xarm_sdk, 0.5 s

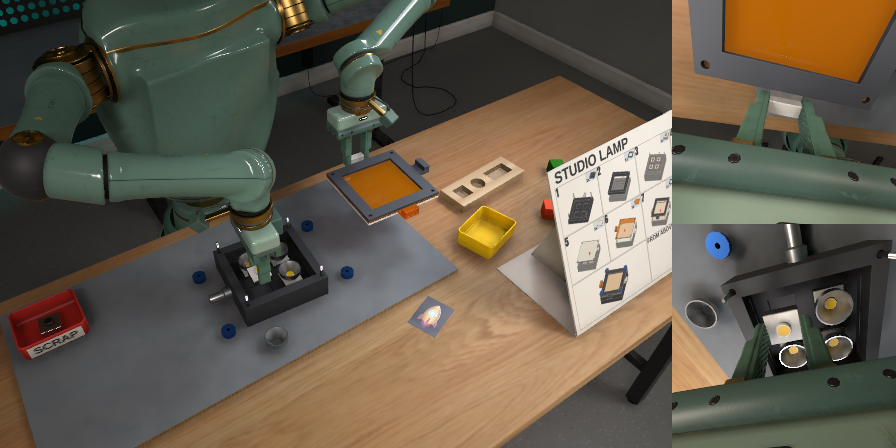R 500 -140 84, 0 0 -100, -98 21 0, 33. L 392 177 113, 0 0 -100, -17 -99 0, 31. Base. Camera 1107 -466 828, -56 46 -69, 64 77 -1
right.set_servo_cartesian([499.8, -139.8, 84.3, -180.0, -0.1, -101.9])
right.set_gripper_position(255)
left.set_servo_cartesian([392.1, 177.0, 112.8, 179.8, -0.1, -9.8])
left.set_gripper_position(243)
base.move(0.0, 0.0, 0.0)

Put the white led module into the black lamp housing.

right.set_servo_cartesian([499.2, -138.4, 53.6, -180.0, -0.1, -101.4])
right.set_gripper_position(179)
left.set_servo_cartesian([392.1, 176.7, 114.1, 179.8, -0.7, -9.8])
left.set_gripper_position(164)
